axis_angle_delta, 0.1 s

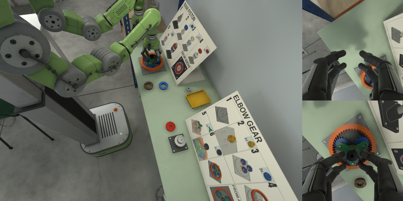R 501 82 75, 0 0 -100, 82 -58 0, 35, tips 18 -25 146, 18 25 147, -18 25 146, -18 -25 147. L 488 271 97, 0 0 -100, 82 -57 0, 32, tips 18 24 147, 18 -24 147, -18 -24 147, -18 23 147. Base. Camera 288 -534 727, 16 44 -88, 95 -32 1

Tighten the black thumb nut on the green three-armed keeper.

right position: 0.2 -0.1 0.0; rotation: -0.01 0.01 1.00 7.5; gripper: 3.5; thumb: 0.0 0.0 0.0; index: 0.0 0.0 0.0; middle: 0.0 0.0 0.0; ring: 0.0 0.0 0.0
left position: 0.0 0.0 0.0; rotation: 1.00 0.00 0.02 0.1; gripper: 3.2; thumb: 0.0 0.1 0.0; index: 0.0 0.0 0.0; middle: 0.0 0.0 0.0; ring: 0.0 0.0 0.0
base: 0.0 0.0 0.0
